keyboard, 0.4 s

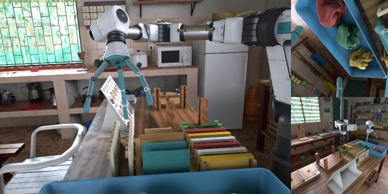R -77 190 579, 7 85 -52, 88 19 43, 175, tips 0 -96 200, 83 48 200, -83 48 200. Base. Camera 496, -1 26 97, 100 4 0

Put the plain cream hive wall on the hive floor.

> a38 f27 w116 i17 e14 l2
